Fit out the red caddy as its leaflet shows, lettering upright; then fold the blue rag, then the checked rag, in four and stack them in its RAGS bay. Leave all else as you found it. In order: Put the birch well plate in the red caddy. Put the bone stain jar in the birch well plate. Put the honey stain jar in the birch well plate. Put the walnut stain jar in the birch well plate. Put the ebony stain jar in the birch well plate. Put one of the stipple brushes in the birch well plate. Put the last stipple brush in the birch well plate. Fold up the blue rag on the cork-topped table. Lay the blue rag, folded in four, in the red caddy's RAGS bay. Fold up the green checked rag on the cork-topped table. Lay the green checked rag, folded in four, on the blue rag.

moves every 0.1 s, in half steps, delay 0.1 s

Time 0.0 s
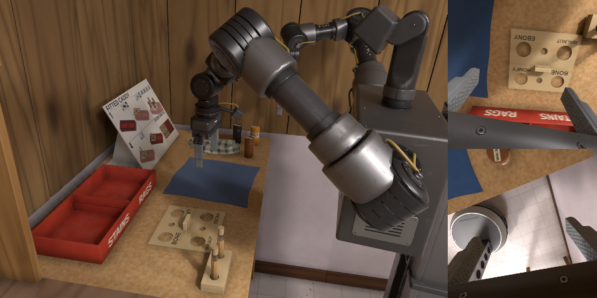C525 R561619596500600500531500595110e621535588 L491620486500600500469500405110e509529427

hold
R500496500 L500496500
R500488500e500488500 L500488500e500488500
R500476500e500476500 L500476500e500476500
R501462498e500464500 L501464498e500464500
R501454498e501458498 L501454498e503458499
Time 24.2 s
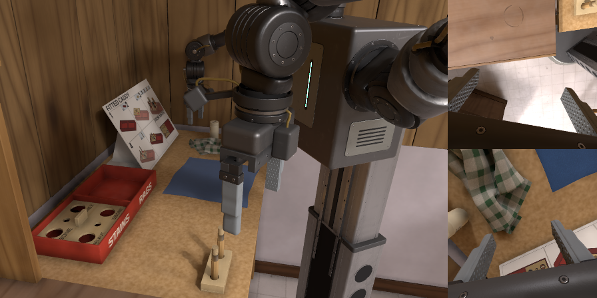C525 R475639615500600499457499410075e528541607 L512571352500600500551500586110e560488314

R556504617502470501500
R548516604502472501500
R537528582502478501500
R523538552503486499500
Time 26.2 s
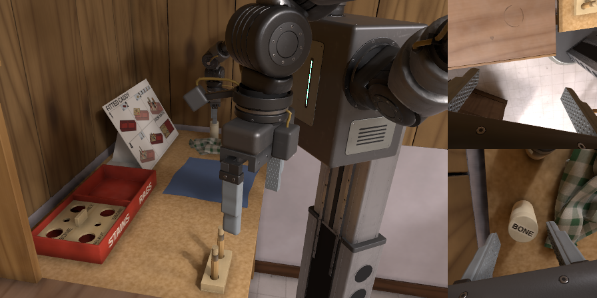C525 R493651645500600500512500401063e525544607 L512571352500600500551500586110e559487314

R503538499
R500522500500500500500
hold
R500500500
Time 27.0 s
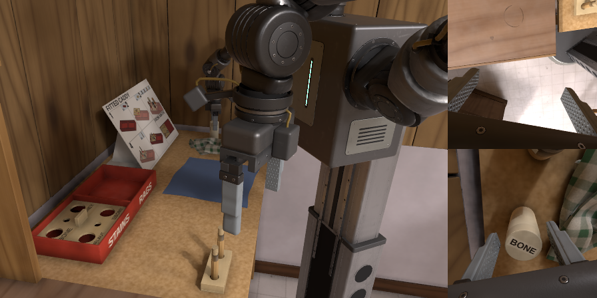C525 R493659645500600500513500401063e522549606 L512571352500600500551500586110e559487314

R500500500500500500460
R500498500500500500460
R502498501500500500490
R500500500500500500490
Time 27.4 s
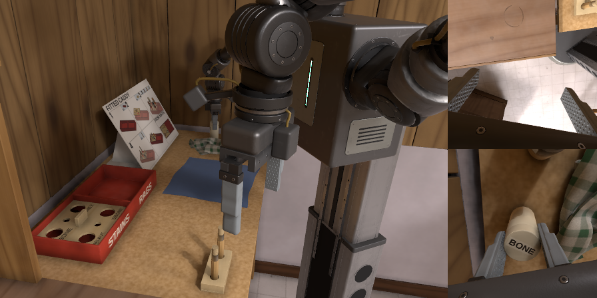C525 R493659645500600500513500401041e522549606 L512571352500600500551500586110e559487314

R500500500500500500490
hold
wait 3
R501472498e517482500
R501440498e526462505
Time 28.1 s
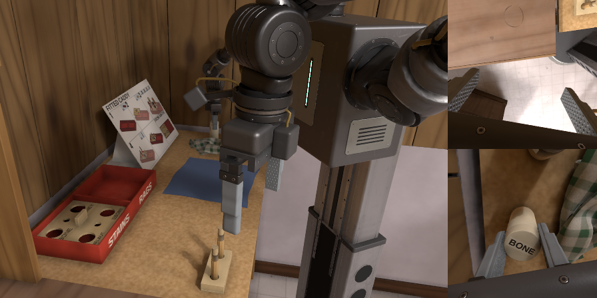C525 R493659646500600500513500401041e522549606 L512571352500600500551500586110e559487314

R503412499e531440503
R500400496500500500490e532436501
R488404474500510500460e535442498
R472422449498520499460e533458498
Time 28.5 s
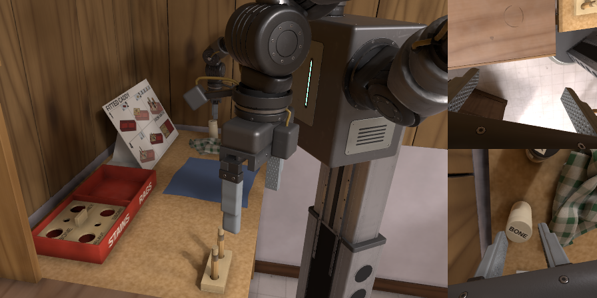C525 R493643645500600500513501401042e528538607 L512571352500600500551500586110e559487314

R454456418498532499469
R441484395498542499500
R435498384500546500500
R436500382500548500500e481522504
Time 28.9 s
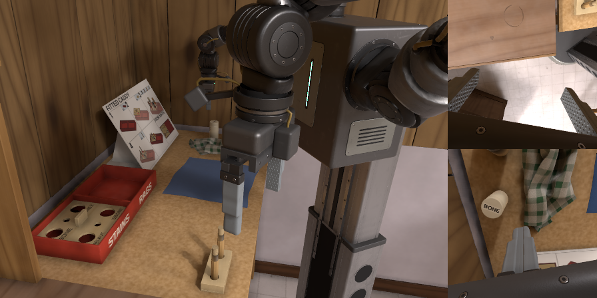C525 R485632630500600500492500400000e533533607 L512571352500600500551500586110e559487314

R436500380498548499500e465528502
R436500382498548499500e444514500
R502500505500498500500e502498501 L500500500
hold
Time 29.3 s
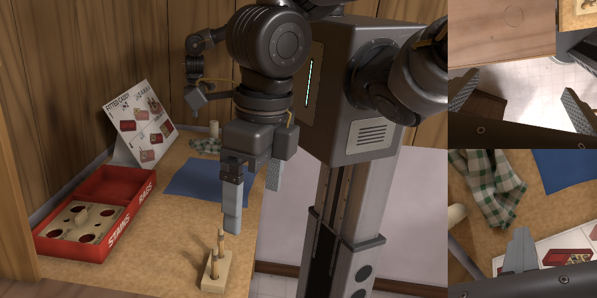C525 R471633605500600500459500409000e526537607 L512572352500600500551500586110e559487314

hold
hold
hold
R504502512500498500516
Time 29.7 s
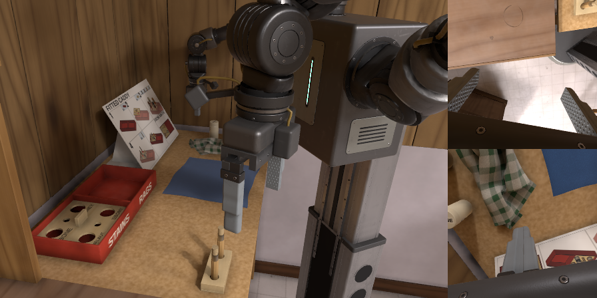C525 R475632612500600500467500405000e529537607 L512571352500600500552501586110e559487314

R511504528500496500540
R520508544500494500540
R525508552500492500540
R526508555500492500537
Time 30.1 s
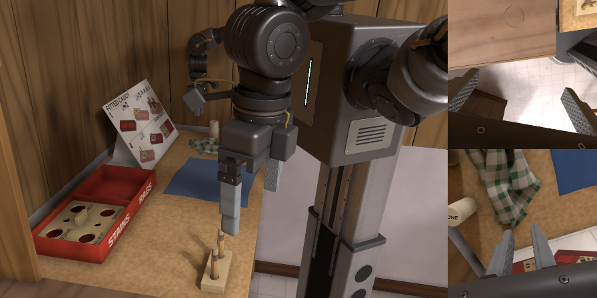C525 R477633617500600500470500405031e530536607 L511572351500600500551500586110e559487314

R524510554500492500530
R528512566500492500500e500506500
R535516584500490500500
R539530590500488500500
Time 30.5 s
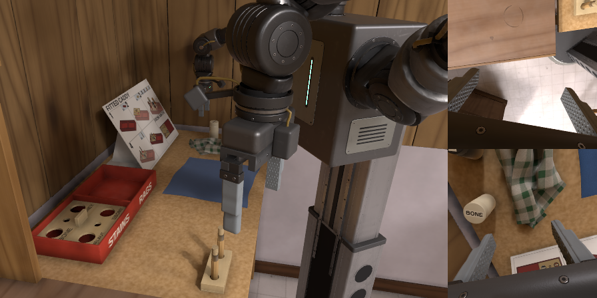C525 R482635629500600500476500403075e531536607 L512571352500600500551500586110e559487314

R538542585502488501500
R524548556502492501500
R510546525
R502530505
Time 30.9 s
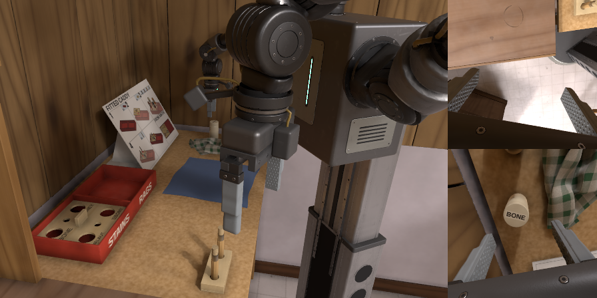C525 R490643646500600500483500401075e525540607 L512571352500600500552500586110e559487314

hold
hold
hold
hold
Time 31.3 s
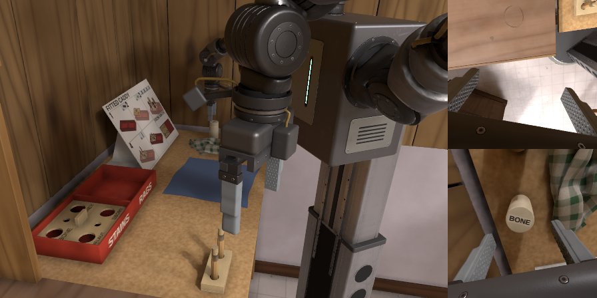C525 R490647646500600500483500401075e523542607 L512571352500600500551500586110e559487314

R502502501500492500497
R503504499500484500492
R505506498500476500500
R507508498500472500490
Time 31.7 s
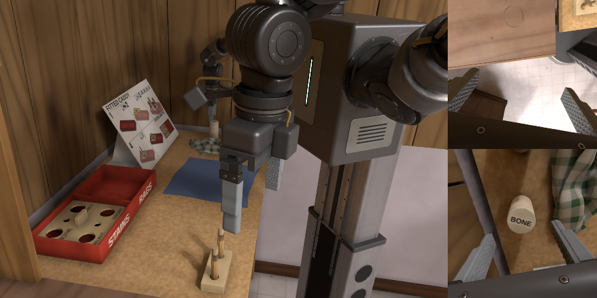C525 R490647646500600500489500401073e523541607 L512571352500600500551500586110e559487314

R509510499500470500500e500502500
R508514501500472500500e500508500
R506526500500482500500
R504538500500490500500
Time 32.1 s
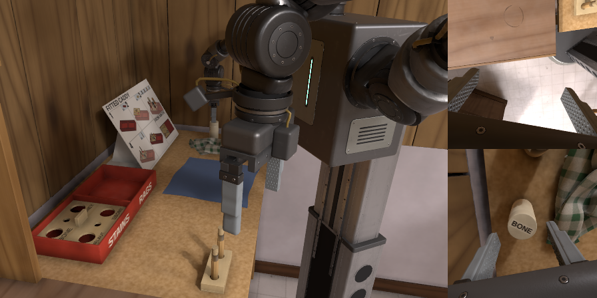C525 R492650646500600500509500400063e523542607 L512571352500600500551500586110e559487314

R503542499
R500536500
R500522500
hold
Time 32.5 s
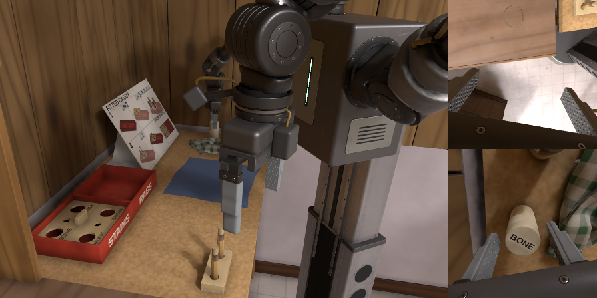C525 R492658646500600500513500401063e521547606 L512571352500600500551500586110e559487314

hold
hold
hold
R500500500500500500460
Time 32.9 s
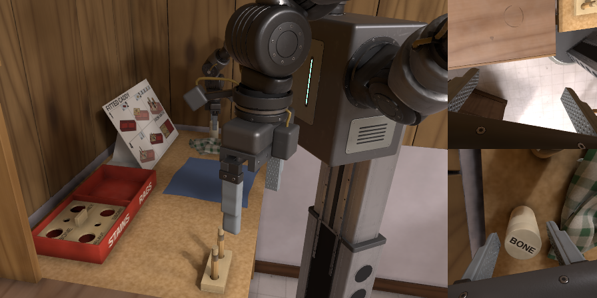C525 R492659646500600500513500401063e520548606 L512571352500600500551500586110e559487314

R500500500500500500460
R500500500500500500460
R500500500500500500460
R502500501500500500460
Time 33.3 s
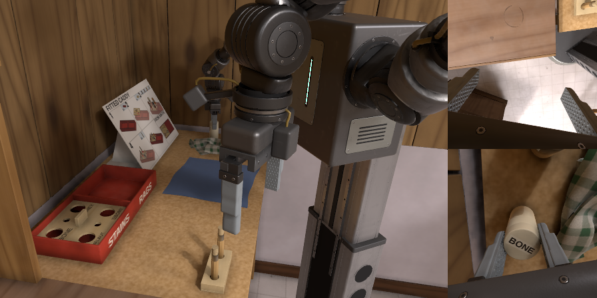C525 R492659646500600500513500401041e520548606 L512571352500600500551500586110e559487314

hold
hold
R500500500
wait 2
R500472500
R501442498
R503414499e533442504
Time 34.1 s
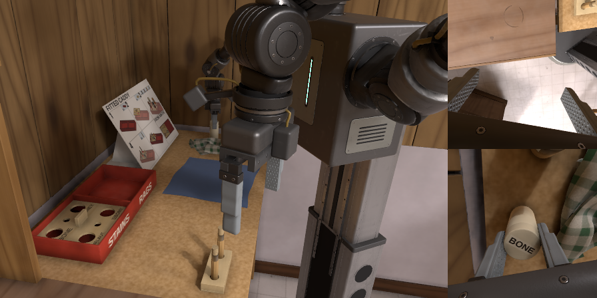C525 R492657646500600500513500401041e521546606 L512571352500600500551500586110e559487314

R498400493500502500500
R486404474500510500500
R471420446498520499500
R453454416498532499500
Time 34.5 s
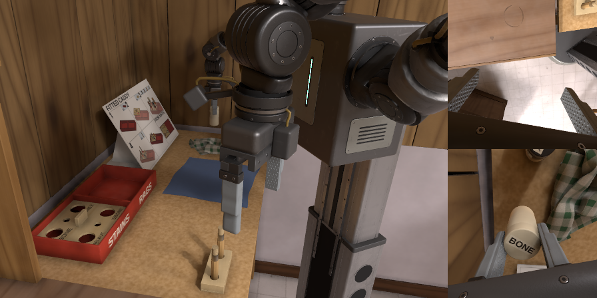C525 R492638644500600501510501401041e528533607 L512571352500600500552500586110e559487314

R441484395500542500500e511504500
R436500382500546500500e497524501
R436500382497544501500e480524501
R436500380497544501500e468526501
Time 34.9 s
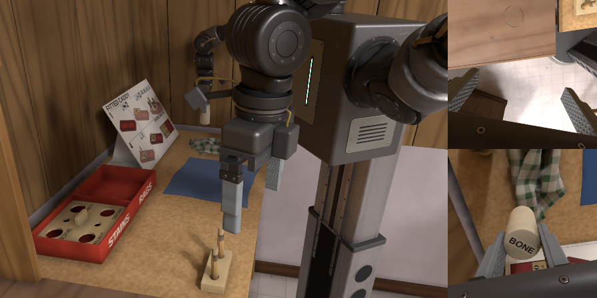C525 R481633624500600501483501401041e531532607 L512571352500600500551500586110e559486314

R436498380500546500500
R436500380500546500500
R436498380500548500500
R437500384498546499500
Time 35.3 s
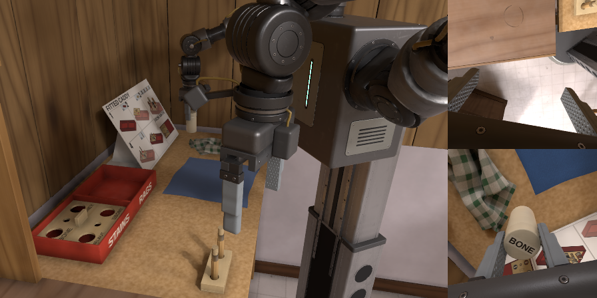C525 R468633600500600501453501412041e521537607 L512571352500600500551500586110e560487314

R436500382498546499500
R436500382500546500500
R438500382500548500500
R438500382500546500500
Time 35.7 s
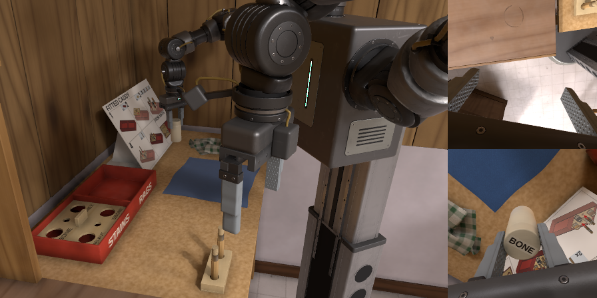C525 R455633575500600501427501432041e501539604 L512571352500600500551500586110e559487314

R438498382500546500500
R438498382500546500500e383506441
R438498382499546502500e384500428
R438500382499546502500e391498420
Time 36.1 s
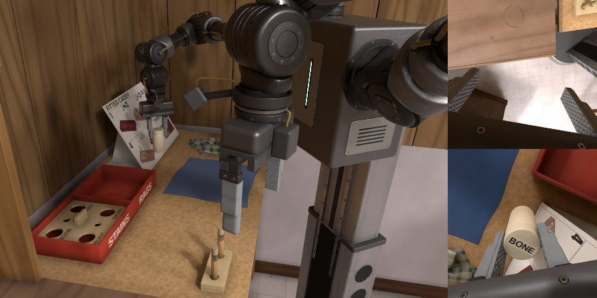C525 R442633551501600500409501459041e477542593 L512571352500600500552500586110e559487314

R438500382500546500500
R438498382500546500500
R438498382500546500500e409498395
R438500380499548502500e416490389
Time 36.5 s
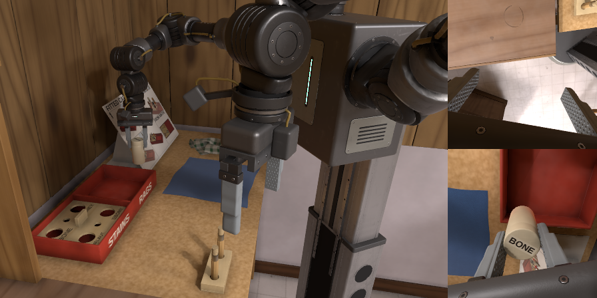C525 R428633527500600501400501491041e455542575 L512571352500600500552500586110e559487314

R438498382499546502500e430492390
R438498382499546502500e439490385
R436498380500546500500e445492374
R438500382500546500500e456498374
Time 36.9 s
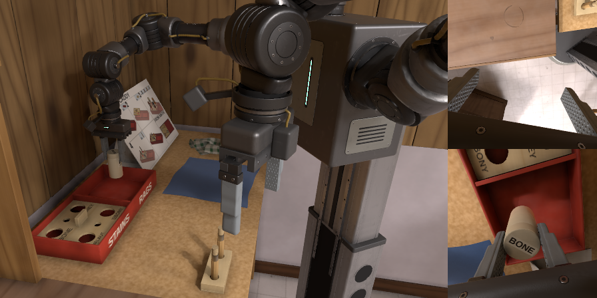C525 R415633502500600500403500524041e440541552 L512571352500600500551500586110e559487314

R438500380499546502500e464492369 Le503502499
R436498382499546502500e474492364
R435496384499546502500
R438498382499546502500
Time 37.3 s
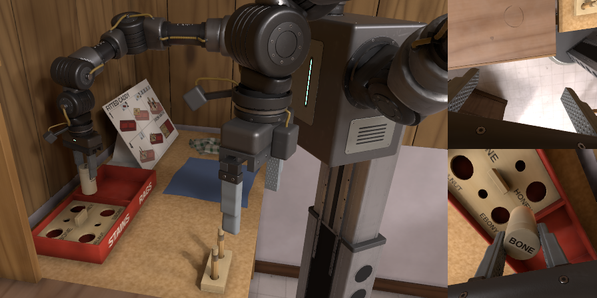C525 R402633478501600500416500555041e432539524 L512571352500600500551500586110e559487314

R442506388499544502500
R454526408500534500500e521536348
R463548433502526501500e538552358
R478558462501516503500e536558398
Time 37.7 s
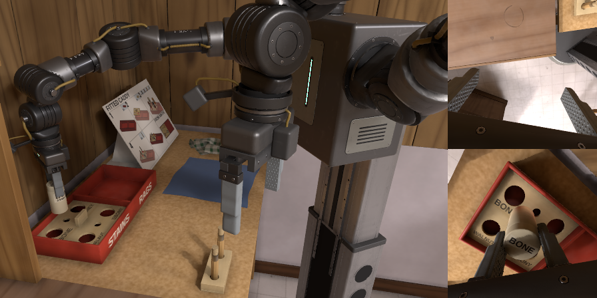C525 R391635455501600500437501577041e434545492 L512571352500600500551500586110e559487314

R490552486
R497536503
hold
R499504504
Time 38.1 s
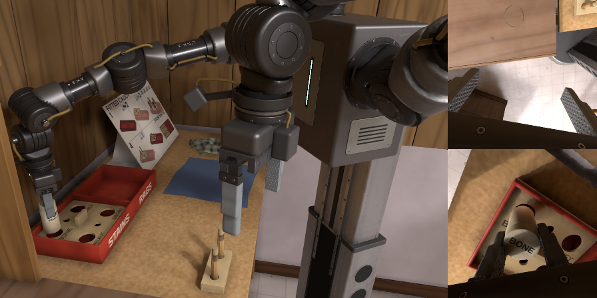C525 R388645450500600500442500582041e439555477 L512572351500600500551500586110e559487314

hold
hold
R502500501
R501502503
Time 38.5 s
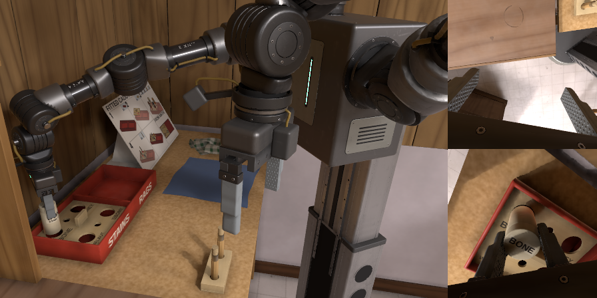C525 R388646450500600500442500582041e440555477 L512571352500600500552500586110e559487314

R501508503
R501512503
R502518501
R500518500
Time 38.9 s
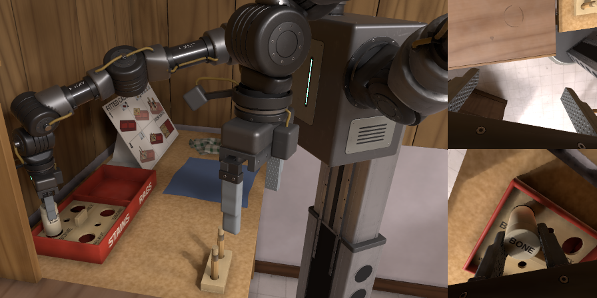C525 R388647450500600500442500581041e440556477 L512571352500600500551500586110e559487314

R501512498
hold
hold
R499512502
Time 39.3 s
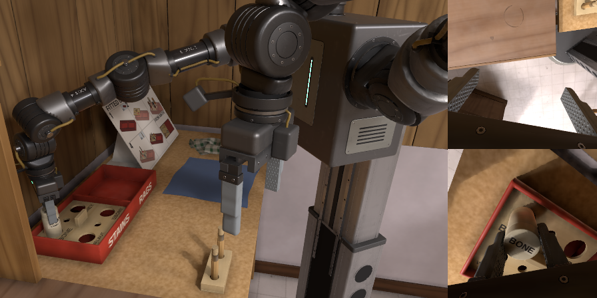C525 R388650450500600500442500581041e441559475 L512571351500600500551500586110e559487314

R499526502
R500534500
R501530498
R500518500
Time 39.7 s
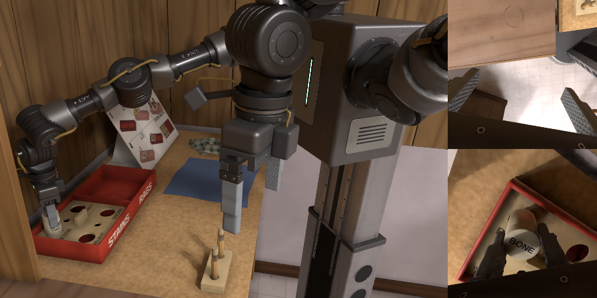C525 R388654450500600500442500581041e444563472 L512571352500600500551500586110e559487314

R500506500500500500517
hold
hold
hold
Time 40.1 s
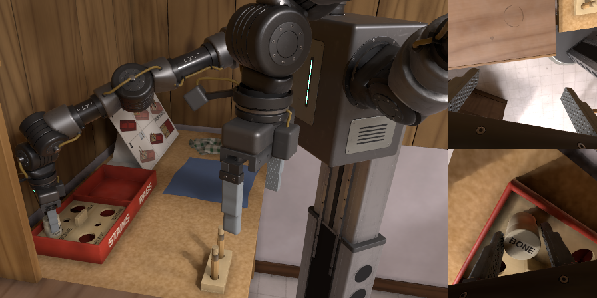C525 R388657450500600500442500581056e445565472 L512571352500600500551500586110e559487314

R500496500
R500472500
R501446503
R507426509e454426564
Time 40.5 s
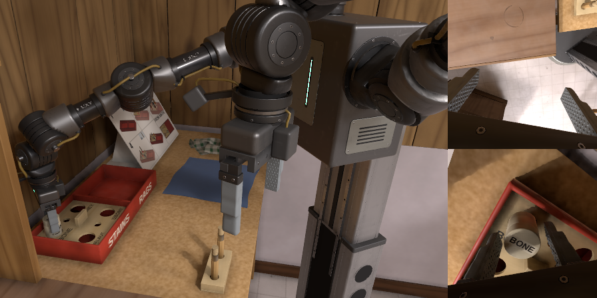C525 R388655450500600500442500581058e444564472 L512572351500600500551500586110e559487314

R514416518500496500504e445416601
R530434539500486500500e451430631
R551468564501476498500
R566492580499470497504
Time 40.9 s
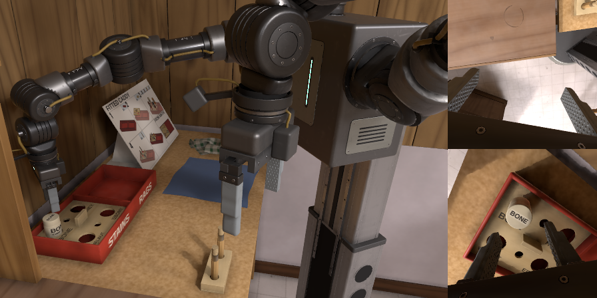C525 R391640454499600500439499579060e434549490 L512572351500600500551500586110e559487314

R576496593498464499500
R585500603501462498503
R589502604501462498500
R592504607501462498503e522492628
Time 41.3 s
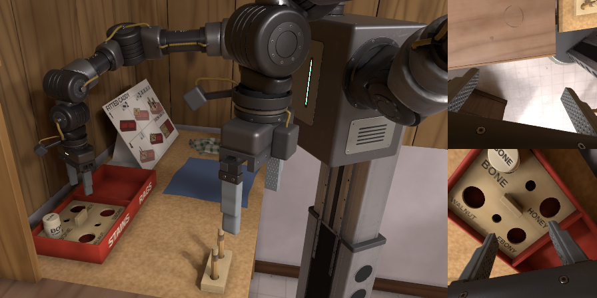C525 R405639472499600500422499562067e432546520 L512571352500600500551500586110e559487314

R592504607499460497500e529488622
R591502609500460496500
R591502609501460496500
R591500609501462498505
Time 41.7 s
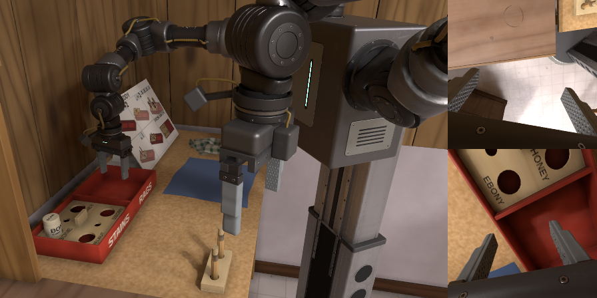C525 R423639493499600500408499538070e438544546 L512572352500600500551500586110e560487314

R590502607501462498500
R586502607501462498500e571498606
R581502610501460498500e582494606
R577502614501460498500e596494607
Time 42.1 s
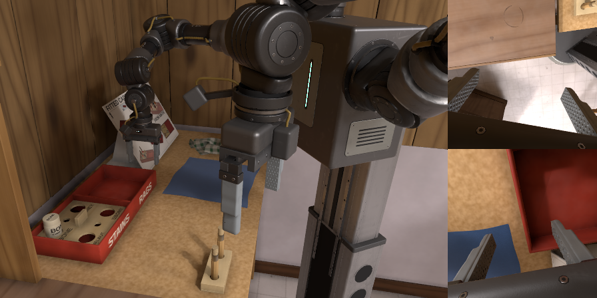C525 R440639515499600500401499511075e450543569 L512571352500600500551500586110e559487314

R572500615501460498500e610498604
R572498615501462498500
R573500611501462498500
R578502611500462500500
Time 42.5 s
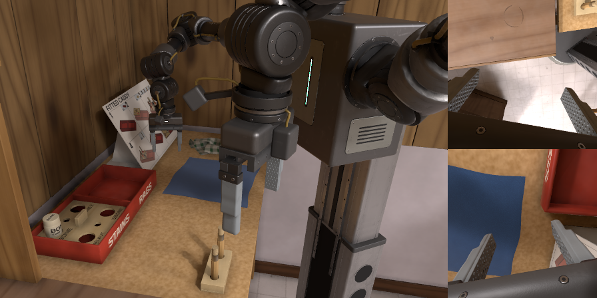C525 R455639539500600500401500483075e472542590 L512571352500600500552500586110e559487314

R579500607500464500500e655494565
R586498607500464500500
R588498600500462500500
R594500595500462500500e659484520
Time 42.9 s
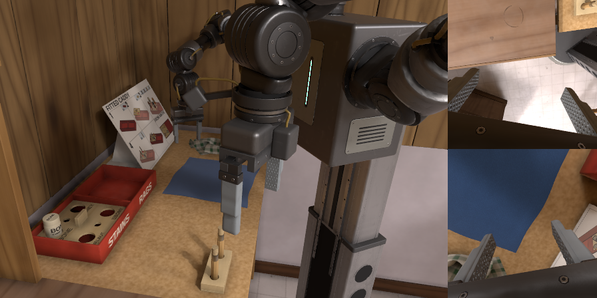C525 R472639561500600500409500458075e504541604 L512572352500600500551500586110e559487314

R598500591502462501500e658484506 Le500500500
R602500588502460501500e654484494
R600498587500460500500e642478481
R598500592501460498500e628480473
